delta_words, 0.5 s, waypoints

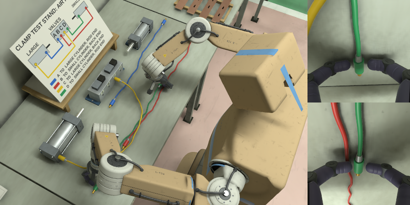R 46 1250 844, 16 94 30, -88 0 47, 20, tips 0 -18 130, 0 18 130. L -208 1254 362, -16 94 -30, 89 0 -46, 25, tips 0 21 130, 0 -21 130. Base. Camera 1254, 1 86 51, 100 -1 0

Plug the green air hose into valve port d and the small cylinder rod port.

R right 0 close 20t500505500i500491499 L right 0 close 14t500494500i500509500 B500500500
